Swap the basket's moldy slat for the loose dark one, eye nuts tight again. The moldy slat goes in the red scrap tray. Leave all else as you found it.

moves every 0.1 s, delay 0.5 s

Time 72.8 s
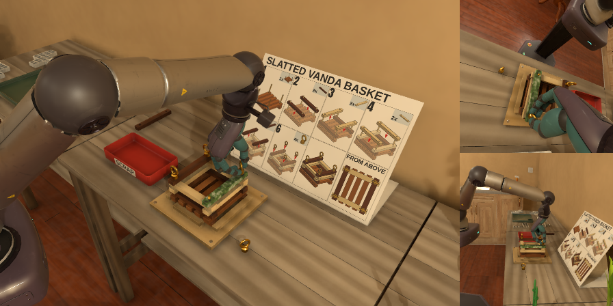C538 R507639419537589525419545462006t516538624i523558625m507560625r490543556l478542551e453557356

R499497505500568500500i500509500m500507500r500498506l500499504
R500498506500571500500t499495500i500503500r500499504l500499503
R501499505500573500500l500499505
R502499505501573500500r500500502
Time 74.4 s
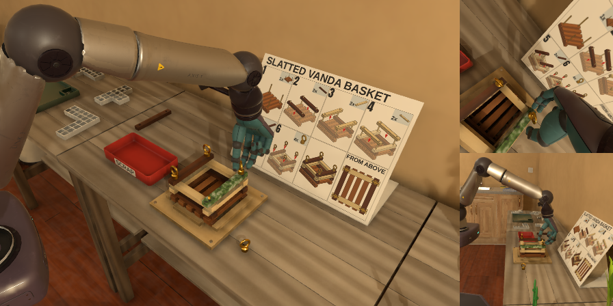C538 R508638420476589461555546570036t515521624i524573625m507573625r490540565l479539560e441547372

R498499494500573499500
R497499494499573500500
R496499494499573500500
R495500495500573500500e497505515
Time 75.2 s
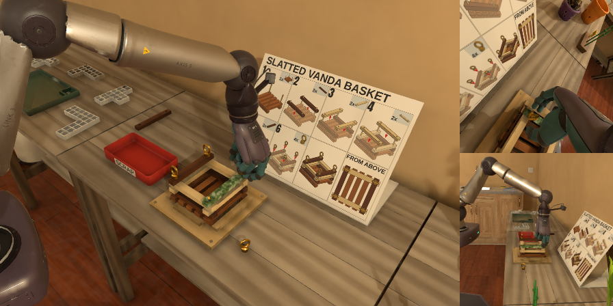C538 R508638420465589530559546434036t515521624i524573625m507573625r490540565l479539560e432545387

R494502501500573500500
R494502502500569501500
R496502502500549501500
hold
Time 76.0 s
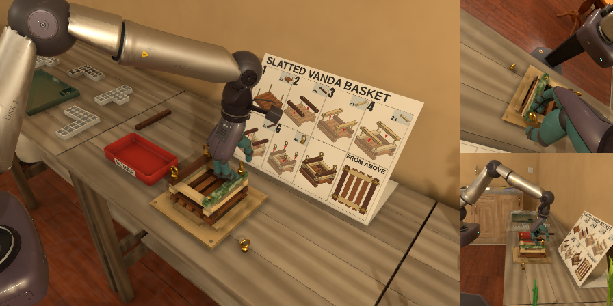C538 R507639420535589530426546451036t515521624i524573625m507573625r490540565l479539560e429548396

Rt500505500i500496500m500496500
hold
Rt500505500i500496500m500496500
Rt500504500i500496500m500496500
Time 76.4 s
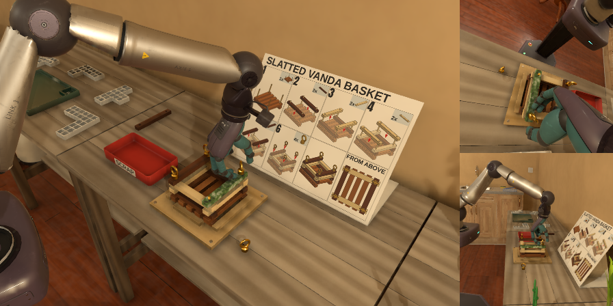C538 R507639420538589525420545462036t515521624i524572625m507573625r490540565l479539560e429549397

Rt500504500i500496500m500496500
Rt500504500i500496500m500496500
Rt500504500i500496500m500496500
Rt500504500i500496500m500496500
Rt500504500i500496500m500496500
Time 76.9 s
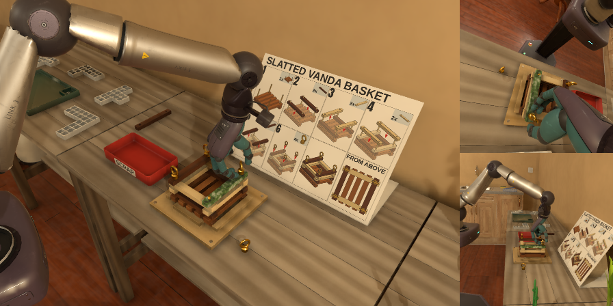C538 R507639420538589525420545461026t515527624i524568625m507568625r490540565l479539560e429549397

Rt500504500i500495500m500495500
Rt500504500i501500500m500495500
Rt500505500i500501500m499500500
R501499499500494500500t500506498i499496499m500497499l500500499
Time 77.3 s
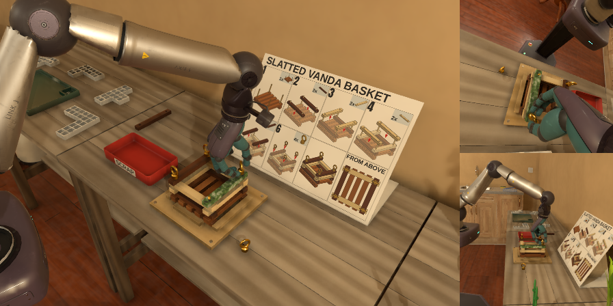C538 R507639420538589525420545461016t515532624i524562625m507563625r490540565l479539560e429549397

R501499498500483500500t501510496i499493498m500495497r500500497l500500497
R502499497500466500500t500510496i499492498m500493497
R503499496500449499500t500511496r500500497l501500497
R505499496500437499500t499512496i498493498m499493497r500500497l501501498
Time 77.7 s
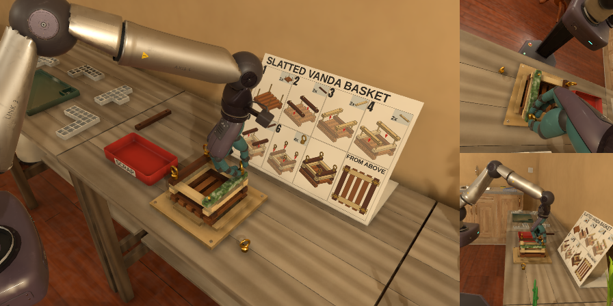C538 R507639420538589525420545461009t515535625i524560626m507559626r490540565l479539560e429549397

R505499497500431499500t500513495i498492497m499492496l501501498
R506499499500430500500t500514495m500491496r499500497l500500498
R505498500500429500500l500500498
R505498501501429500500t499513495r500501497l500500498
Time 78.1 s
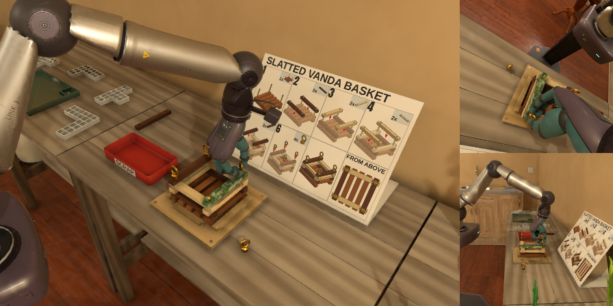C538 R507639420530589534432545443006t516538624i524559626m506559625r491540563l479539557e430549397

R505498502501429499500
R504498503501429499500r500501498l500501498e506495480
R503498505501429499500
R502499505501429500500
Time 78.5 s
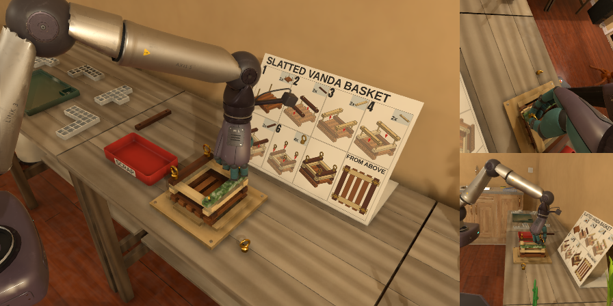C538 R507639419497589545494545411005t516538624i524558625m506559625r490540559l479540554e431547393

R501499506501429500500r499502499l500501499
R499499506501429500500
R498498506501429500500
R497498505501429500500
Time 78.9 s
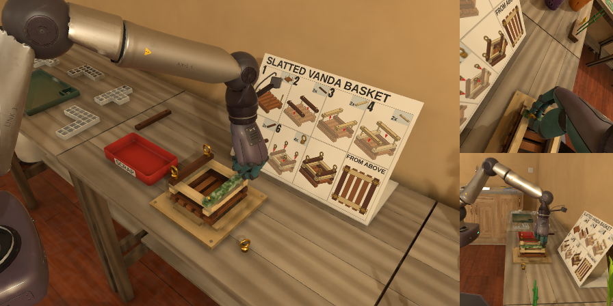C538 R508639419464589528562545436006t516538624i524558625m506559625r490541557l479541552e432546388

R496498504501429501500
R495499502501429501500
R495499502500429501500t497513495
R494499500500432500500
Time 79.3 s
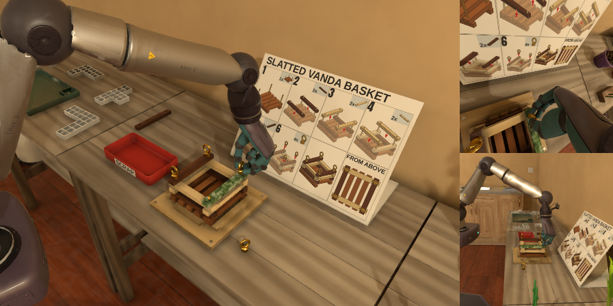C538 R508639420455589491589545504006t516538624i524558625m506559625r490543556l478542551e435545382

R495498500500438500500
R496498498505448501500e516510474
R497498497514460503500
R499498495522469507500
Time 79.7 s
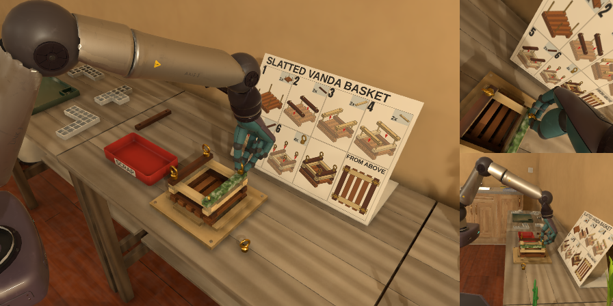C538 R508639421477589461556545569006t516538624i524558625m506559625r490543556l478542551e439546374

R500497494526474509500
R501497494527476512500
R501498495527476514500t501508498m499492496
R501498496522478513500
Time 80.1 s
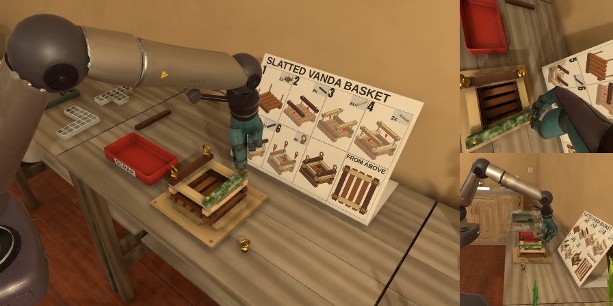C538 R507639421507590458498543590002t514540623i524556625m506557625r490543556l478542551e443548367

R500497497513481509500
R499495499506484504500t501508497i499495499m500493497
R499494500501485501500t501509497
R499495500500488500500
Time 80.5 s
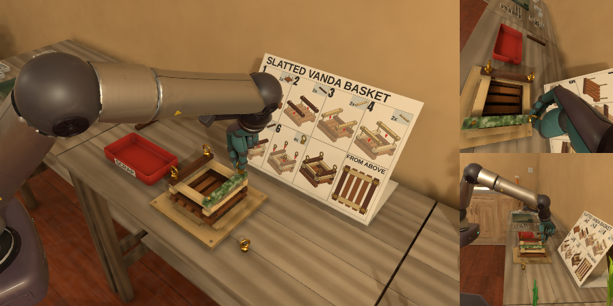C538 R507639420506599488465513593000t513543622i523554624m507557625r490543556l478542551e450555352

Rt502510496i499494498
hold
hold
R499499500
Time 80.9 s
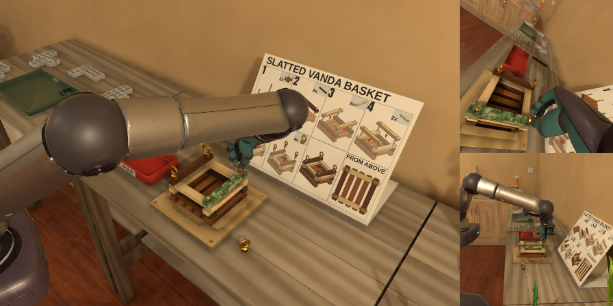C538 R507637420498600505444495583000t514543623i523554624m506554623r490543556l478542551e458565346

hold
hold
hold
hold
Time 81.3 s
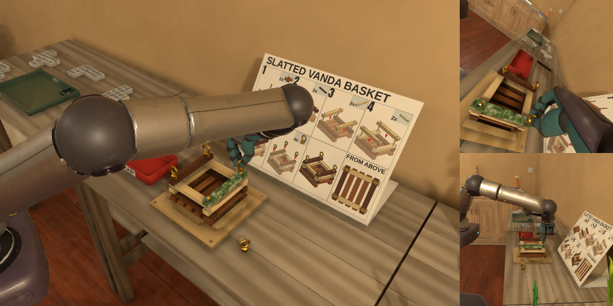C538 R507637420497600504437495578000t514543623i523553625m507553623r490543556l478542551e460567348

hold
R499484499
R501470497
R509465485500501500500
R518473471500503500500
R526494459500505500500
R528515455500507500500
R525537460500507500500
R519551469500507500500
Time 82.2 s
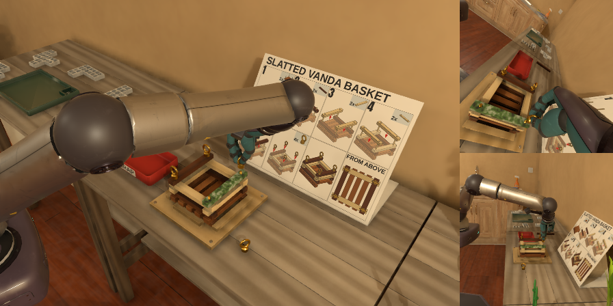C538 R507632420497600504437495578000t514543623i523553625m507553623r490543556l478542551e459566348

R514556477500506500500
R510556482500505500500t503510497
R506549488
R503543493500502500500
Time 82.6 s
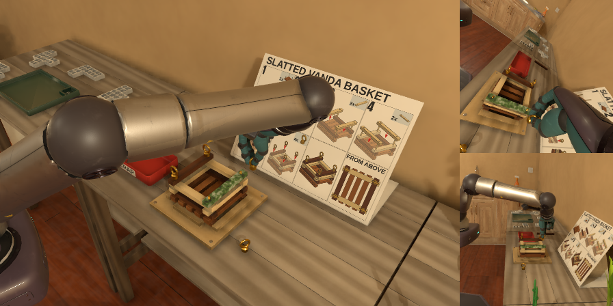C538 R515628408497600505441495581000t514543623i523553625m507553623r490543556l478542551e459567344

R501535497
R500529499
R499518500
hold
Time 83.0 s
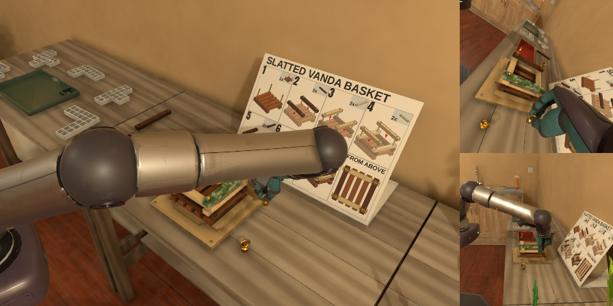C538 R521644400497600505447494585000t514543623i523553625m507553623r490543556l478542551e463575340

Rt502511496i499493497m499494498
hold
hold
R499499500
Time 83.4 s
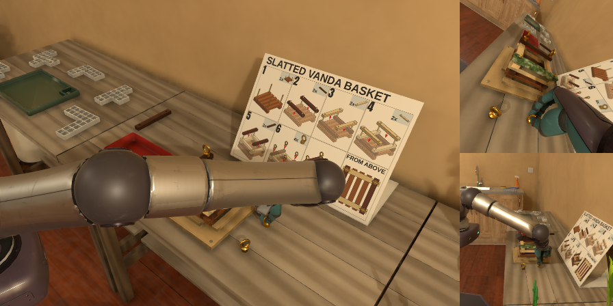C538 R522659397497600505449494586000t514543623i523554625m507553623r490543556l478542551e465581339

hold
hold
hold
hold
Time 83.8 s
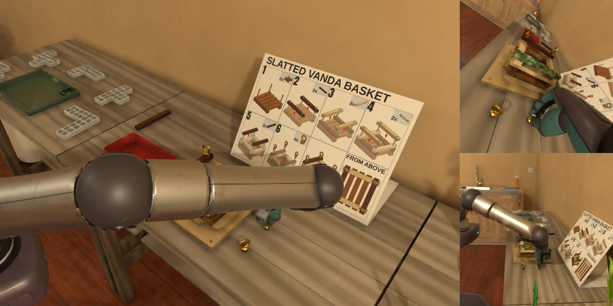C538 R522662397497600505449494586000t514543623i523554625m506553624r490543556l478542551e466582339

hold
hold
hold
Rt502508497i499495498m499496498
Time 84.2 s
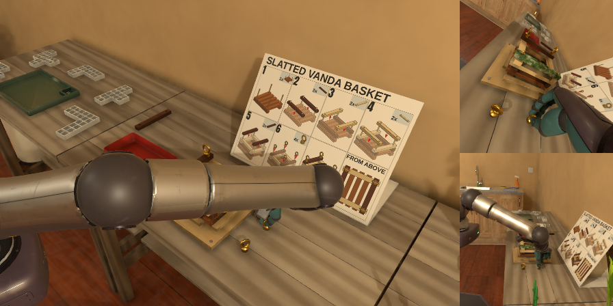C538 R522662397497600505449494586000t514542623i523553625m506553624r490543556l478542551e466582339

Rt501502499i500499499m500499499
Rt500499500i500501500m500501500
Rt500497500i500503500m500503500
Rt500494500i500505500m500506500
Rt500479501i500518501m500518501r500499502l500499501
Ri500516501r500498506l501498505
Rt501487501r500499505l500498504
Rr501497504l501499506
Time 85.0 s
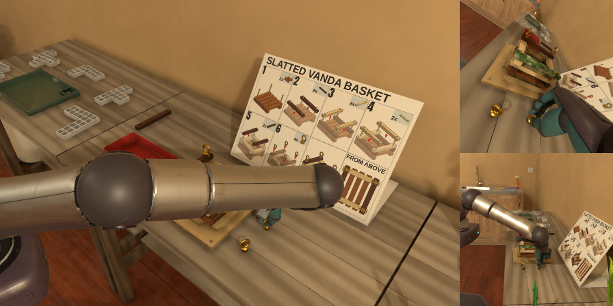C538 R522662397497600505449494586000t514542623i524554624m506554624r490543556l478542551e466582339

Rr501498504l501499504
Rr500499503l501499503
hold
R499495500r500501501l500500501
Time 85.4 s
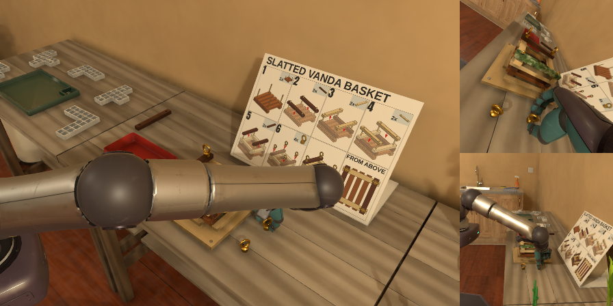C538 R522662397497600505449494586030t514525624i524570625m506570625r490542558l478541553e466582339

R499480500r500501501
R497462501499498499500r500501501
R494443502499494499500r500500501
R488432505498490499500
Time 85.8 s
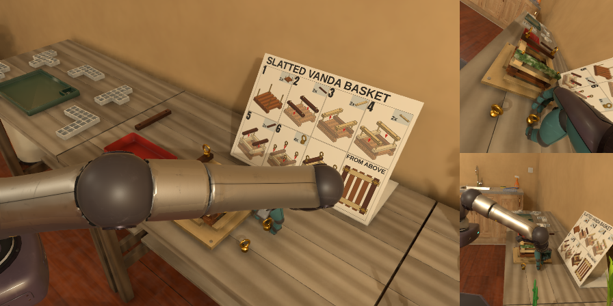C538 R522662397497600505449494586037t515520625i524573625m506573625r491539564l479539558e466582339

R481428509498486499500
R472434514498484498500
R457453521498483498500
R447476526498484499500
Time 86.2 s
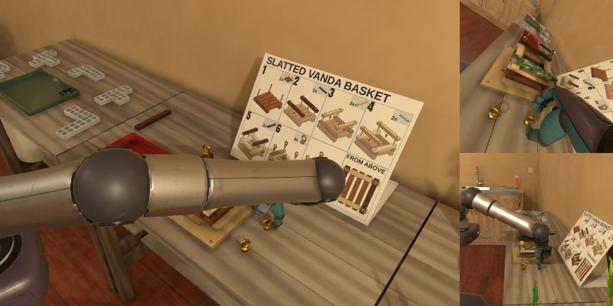C538 R522656397497600505449495586037t515520625i524573625m506573625r490540565l479539560e464579339

R450502524498487499500
R462520519499491499500
R478533510499495500500
R488538505
